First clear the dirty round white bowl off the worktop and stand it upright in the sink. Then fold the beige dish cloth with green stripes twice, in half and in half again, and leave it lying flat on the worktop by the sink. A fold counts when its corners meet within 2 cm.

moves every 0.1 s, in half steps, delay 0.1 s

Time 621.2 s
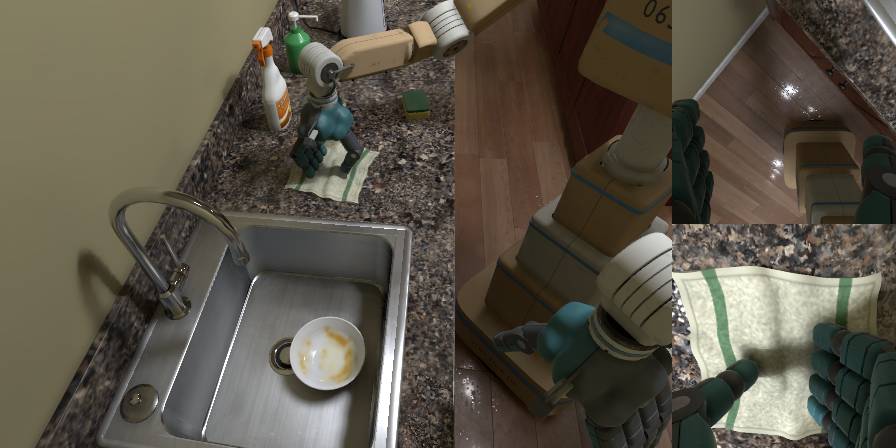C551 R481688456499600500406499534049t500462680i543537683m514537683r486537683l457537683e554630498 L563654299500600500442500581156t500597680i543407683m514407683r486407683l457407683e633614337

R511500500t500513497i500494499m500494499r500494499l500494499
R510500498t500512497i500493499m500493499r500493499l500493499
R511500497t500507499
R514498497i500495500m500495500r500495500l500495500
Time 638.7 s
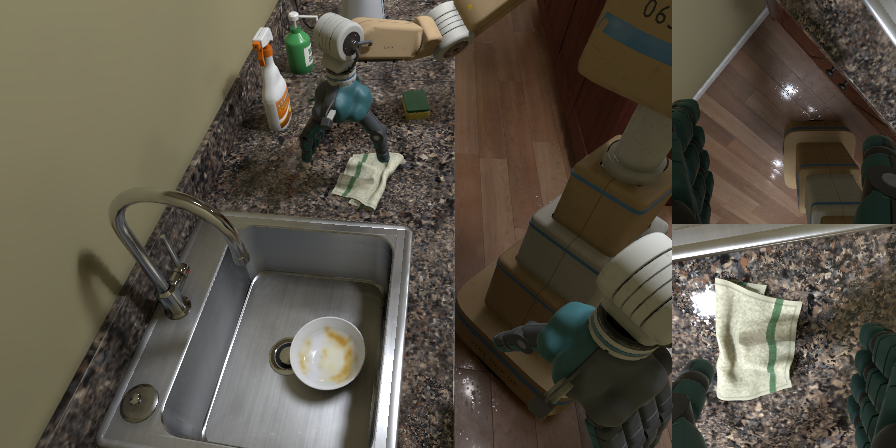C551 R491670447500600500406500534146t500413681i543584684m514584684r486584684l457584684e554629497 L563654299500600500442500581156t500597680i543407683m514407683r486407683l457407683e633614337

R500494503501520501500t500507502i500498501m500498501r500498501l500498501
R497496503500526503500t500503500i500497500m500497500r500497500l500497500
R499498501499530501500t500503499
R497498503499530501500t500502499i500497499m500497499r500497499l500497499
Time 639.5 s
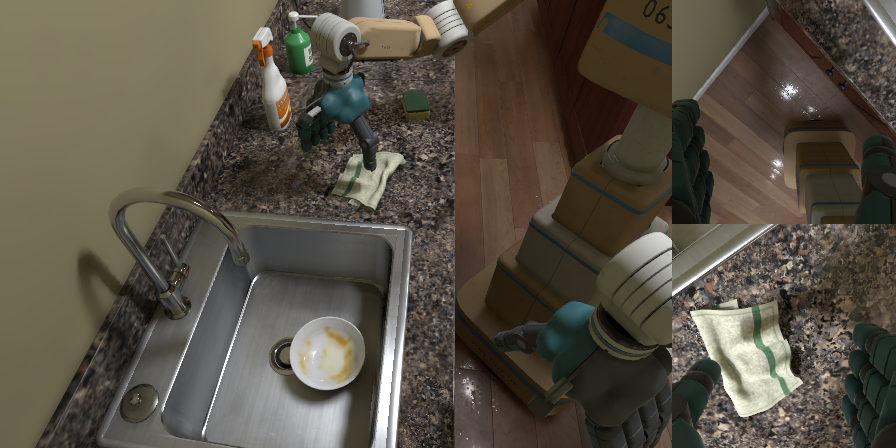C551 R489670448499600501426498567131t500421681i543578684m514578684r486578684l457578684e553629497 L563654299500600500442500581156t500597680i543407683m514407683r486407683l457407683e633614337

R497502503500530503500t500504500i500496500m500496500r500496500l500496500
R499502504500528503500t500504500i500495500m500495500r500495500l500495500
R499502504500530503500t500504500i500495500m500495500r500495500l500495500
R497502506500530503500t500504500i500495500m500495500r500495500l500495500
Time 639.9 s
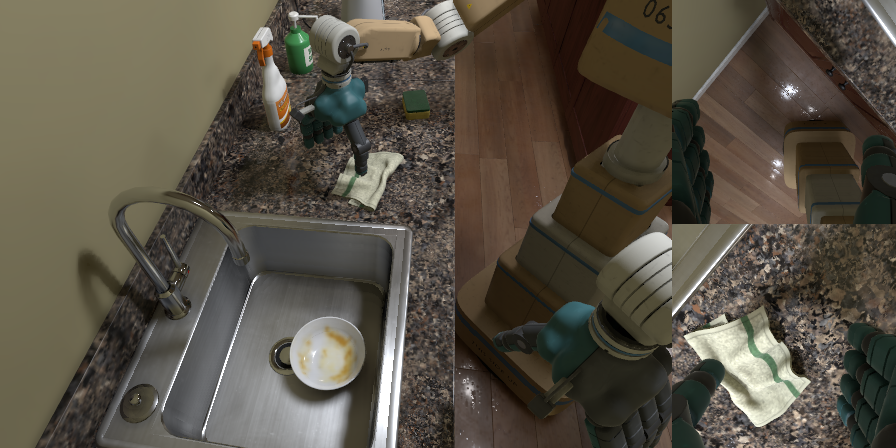C551 R488671449497600501443498582122t500425681i543572684m514572684r486572684l457572684e553629497 L563654299500600500442500581156t500597680i543407683m514407683r486407683l457407683e633614337

R496504504500530500500t500504500i500495500m500495500r500495500l500495500
R497506503500530500500t500504500i500495500m500495500r500495500l500495500
R497506500500528503500t500504500i500495500m500495500r500495500l500495500
R499510501500530503500t500505500i500495500m500495500r500495500l500495500
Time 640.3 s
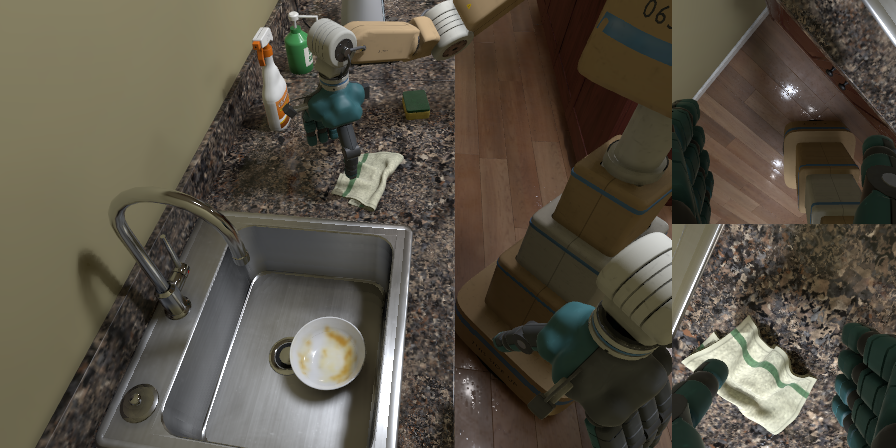C551 R487673450497600502464497593112t500428680i543566684m514566684r486566684l457566684e553629497 L563654299500600500442500581156t500597680i543407683m514407683r486407683l457407683e633614337

R497512503500530503500t500507500i500495500m500495500r500495500l500495500
R496516504500530503500t500505500i500495500m500495500r500495500l500495500
R496516504499530501500t500505500i500495500m500495500r500495500l500495500
R499516504499526501500t500505500i500495500m500495500r500495500l500495500
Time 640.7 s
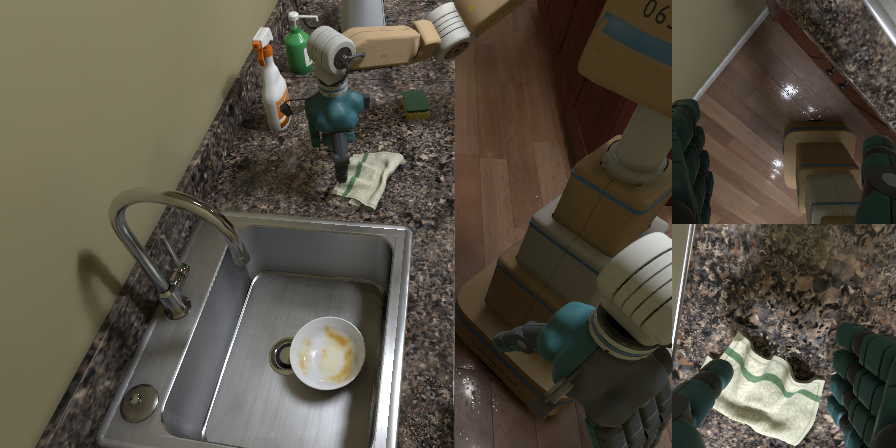C551 R485677450496600502487497599102t500433680i543561683m514561683r486561683l457561683e554630496 L563654299500600500442500581156t500597680i543407683m514407683r486407683l457407683e633614337

R499514504500522503500t500505500m500496500r500496500l500496500
R500510503501518501500t500505500
R501506501500512500500t500502500m500499500r500499500l500499500
Rt500505500i500497500m500497500r500497500l500497500
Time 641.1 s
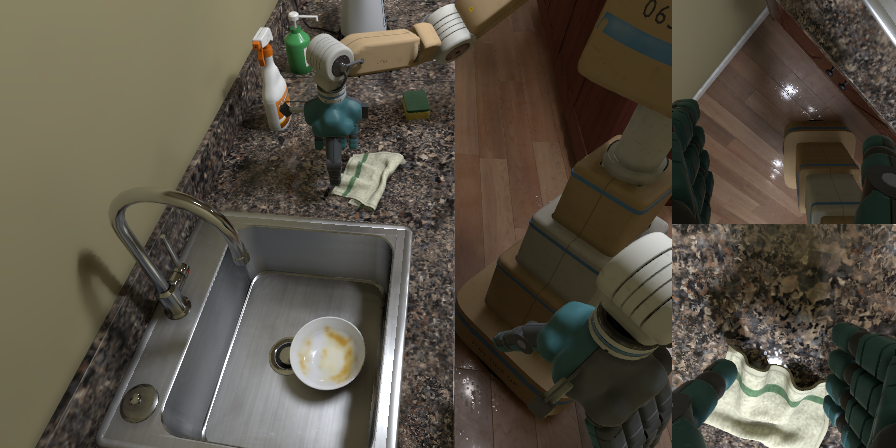C551 R484681451496600503503497600093t500438680i543557683m514557683r486557683l457557683e555630496 L563654299500600500442500581156t500597680i543407683m514407683r486407683l457407683e633614337

Rt500502500i500499500m500499500r500499500l500499500
Rt500503500i500499500m500499500r500499500l500499500
Rt500501500i500501500m500501500r500501500l500501500
Rt500499500i500502500m500502500r500502500l500502500
R506500500500502503500
R506504500i500502500m500502500r500502500l500502500
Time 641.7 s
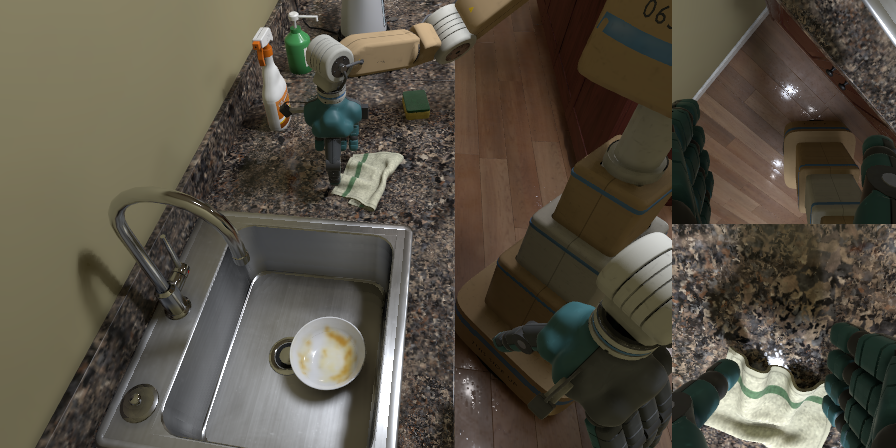C551 R484681451496600503503497600090t500440680i543556684m514556684r486556684l457556684e555630496 L563654299500600500442500581156t500597680i543407683m514407683r486407683l457407683e633614337

R507508498500502503500
R504508498500502503500
R506508500
R504506501
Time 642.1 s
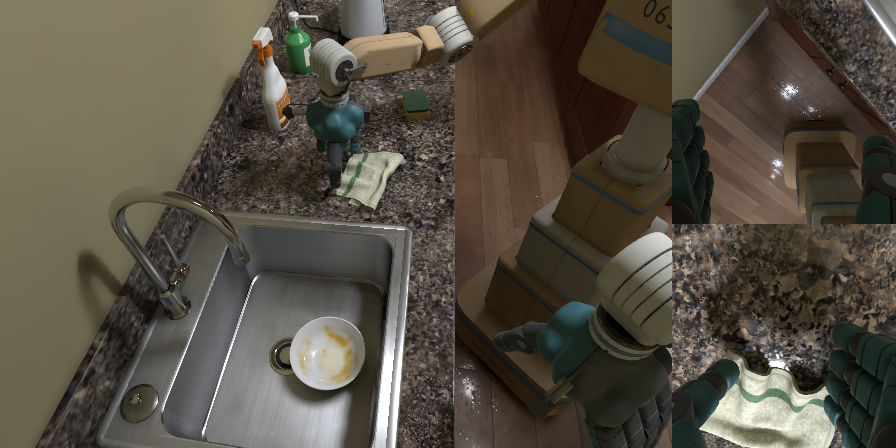C551 R485683451494600503505497600092t500440680i543557684m514557684r486557684l457557684e556632496 L563654299500600500442500581156t500597680i543407683m514407683r486407683l457407683e633614337

R504506501
R503506500
R503506500
R503506500
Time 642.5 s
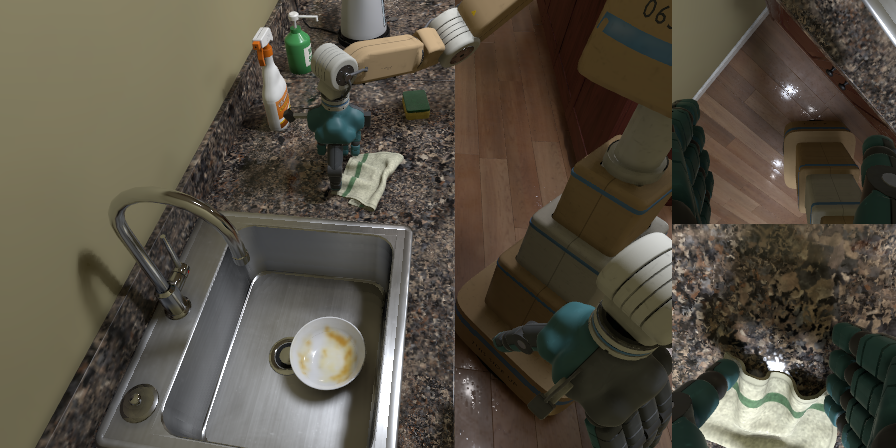C551 R485686451494600503505497600092t500440680i543558684m514558684r486558684l457558684e557633495 L563654299500600500442500581156t500597680i543407683m514407683r486407683l457407683e633614337

R506506500
R506504500
R504502501
R504502501
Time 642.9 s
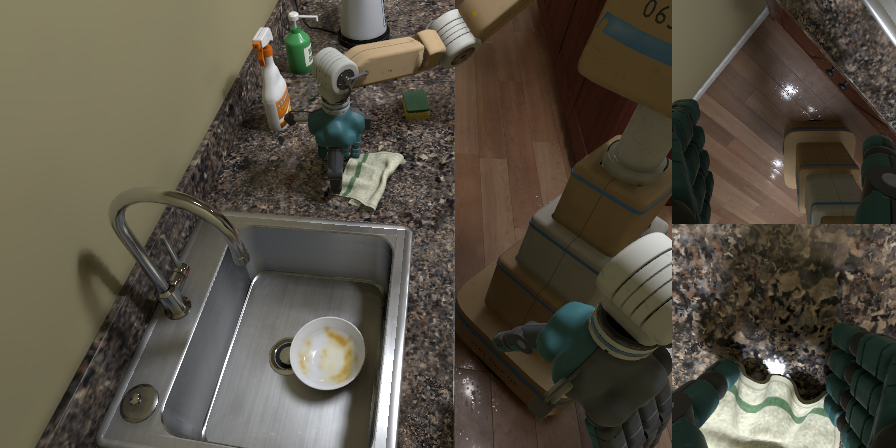C551 R485688451494600503505497600092t500440680i543558684m514558684r486558684l457558684e558633495 L563654299500600500442500581156t500597680i543407683m514407683r486407683l457407683e633614337

R506502500
Rt500499500
R503496500
hold
